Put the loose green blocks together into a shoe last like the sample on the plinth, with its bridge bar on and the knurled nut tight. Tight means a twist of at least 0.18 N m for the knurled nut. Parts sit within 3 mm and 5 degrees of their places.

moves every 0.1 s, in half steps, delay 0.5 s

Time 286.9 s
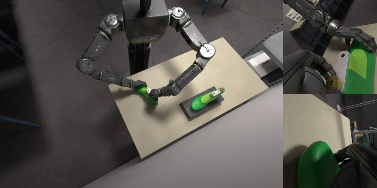C569 R511767365545582464570493571080t511491603i517587605m503586605r489582602l477582589e423681365 L535735338500600500599500490027t513481604i519441605m504441605r491464547l482465543e607670384

Rt502518504m499497501 L497496505501422503500r500501504
Rt502516503r501498500 L498496503500444504500r500501504l500500501
Rt502510503i501495502m500497501 L500496500498468503500r500500502l500500501
Rt502507502i500497501m500498500
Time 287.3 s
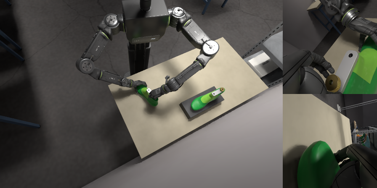C569 R511767365544582464571493571080t511490603i517588605m503586605r489582602l477582589e423681365 L535736338502600499594498535039t512487604i520436605m505436605r491465550l482467545e610660386

Rt502506502i500497501m500499500r500498500 Lt500498500i500502500m500502500r500500501l501500503
Ri500495502 Lt500492500i500508500m500508500
Rt503512503m500498500 Lt500488500i500512500m500512500
Rt503511503i500493502 Lt500488500i500512500m500512500
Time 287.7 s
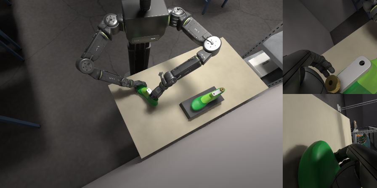C569 R511767365544582464571493570080t511492604i517588605m503587606r489583602l477582589e423681365 L535735338500600500576500565038t512486604i520436605m505435605r491466554l482467547e610657386

Rt503510502i501495501 Lt500496500i500504500m500500499
Rt503508502i501496501m500499500 L501500503t501489497i499505498m500506497r500500499l500500499
R500504500 Lt503476491i498510496m500512494r500500497l500500498
Rt502511503i500495502 Lt504467485i497517493m499518492
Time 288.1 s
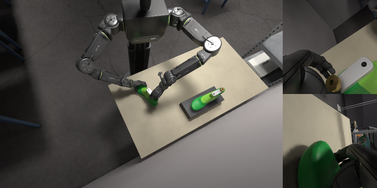C569 R511767365544582464570493571080t511491603i517588604m503587606r489582602l477582589e423681365 L535735338500600499574500567026t512480605i520443606m505441606r491466556l482467550e611658387

Rt502509502i500496501r500500501 Ll501500498
Rt502507502i500497501m501500500 L501498503500508500500t503468485i497518493m499519492r500500498l501500498
Rt502510503i501494502m500498501r500498501 L502498501500516500500r500500498
Rt502508502i501496501r500499500 L502498501500522500500r500500498l500500498
Rt502507502i501496501m500498500 L501498503500524500500
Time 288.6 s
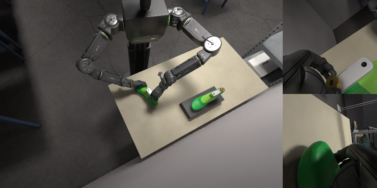C569 R511767365545582464570493571080t512491603i517588604m503586605r489582602l477582589e423681365 L535735338500600500574500567022t513478605i521444606m506442605r491466554l482467549e611658387

Rt503509503i500495502 L501498503500524500500r500500498l500500498
Rt503512503i500494502 L501498503500524500500
Rt502510503r500499500 L501498503500524500500
Rt502509503i500495502 L500498504500524500500r500499498l500499499
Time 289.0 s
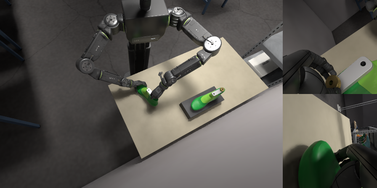C569 R511767365544582464570493571080t511491604i517589604m503587605r489583603l477582589e423681365 L535735338500600500577500564021t513478604i520445605m505443605r492466552l483467547e611657386

L500498504500518500500
Ri501495502
Rr500498501
Lt499468486i497517494m500517493r500499499l500499499
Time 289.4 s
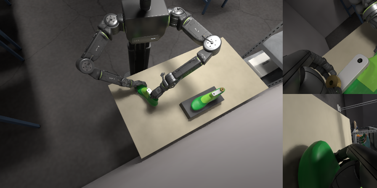C569 R511767365544582464570493571080t511490603i517589604m503587605r489583602l477582589e423681365 L535735338500600500586500551021t515478604i521445605m505444605r492467550l482467544e610655386

Rt502507502
Ri500496501r501500500
hold
Ri500495502
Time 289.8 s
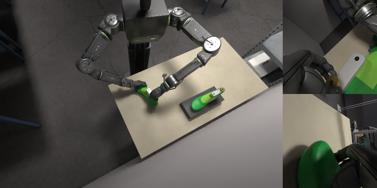C569 R511767365544582464570493571080t511491604i517589604m503587605r489583602l477582589e423681365 L535735338500600500590500543020t515477604i521445605m505444605r492466548l482466544e610657386

Rt502509503i500494502r500499500
hold
hold
Rt502509503i501495502 Lt499468486r500499500
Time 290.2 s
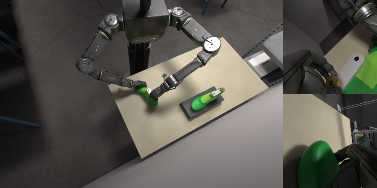C569 R511767365544582464571493571080t511491604i517589604m503587605r490584602l477582589e423681365 L535735338500600500590500543021t515477604i521445605m505443605r492465547l482465543e610658386

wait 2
L501498503500508500500
L501498503500514500500
Rt502508502i500496501 L501500503498520499500
L501500503498522499500
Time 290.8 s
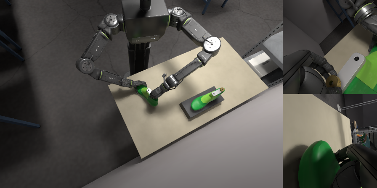C569 R511767365544582464571493571080t512491604i517589604m503587605r489584602l477582589e423681365 L535735338500600500590500543021t514477604i521446605m505443605r492464547l482465543e610657386

Rt502507502 L500500504500522500500
Rt502513503i500491503m501498501 L501498503500520500500t499468485
Ri501493502 L500498504500514500500
Ri501492502
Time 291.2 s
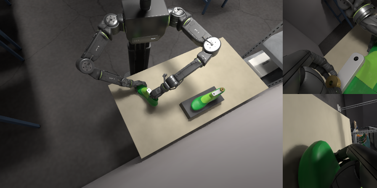C569 R511767365544582464571493571080t511491604i517589604m503587605r489583602l477582589e423681365 L535735338500600500592500538021t514477604i521446605m505443605r492464547l482465543e610660386

Rt502515503m500497500
Rt502511503i500494502m500498500
Rt502508502i500495501m500499500
Rt502507502i501497501m499500500
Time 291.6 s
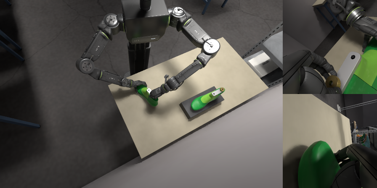C569 R511767365545582464570493571080t511491603i516589604m503586605r489583602l477582589e423681365 L535735338500600499596500528020t514477604i521446605m505443605r492464547l482465543e611663386

Rt502511503i501494502m500498500
Rt502517504i500490503m500496501r500499500 L499498502500502500500
Rt502522504i500488503m500495501r500498500 L501498503500508500500
Rt502518504i500491503m500496501 L501498503500514500500
Rt503514503i501493502m500497500 L501498503500520500500
Rt503511503i501494502 L499498502500522500500
Rt503510503m500498500 L501498503500522500500
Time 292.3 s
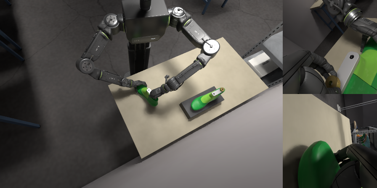C569 R511767365544582464570493571080t511490603i517589604m503587606r489583602l477582589e423681365 L535735338500600499597500525020t513477604i521446605m505443606r492464547l482465543e611663386

Rt502509502i501494502 L501498503500520500500e491512495
Rt502509502i500495501m500499500 L501498503500514500500
Rt502508502i501496501 Lt498468486m500518492
Rt502511503i501494502m500497500 L501498503500504500500
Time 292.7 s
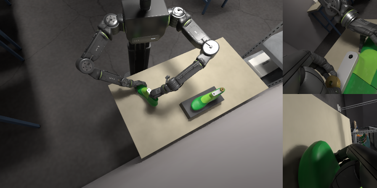C569 R511767365544582464571493571080t511491604i517589604m503586606r489583602l477582589e423681365 L535735338500600499599500517020t513477604i521446605m505443606r492464547l482465543e610666386

Rt502509502i501495501m500499500
Rt502507502i501496501r500499500
Rt502511503i500493502m501498500
Rt502514503r500498500
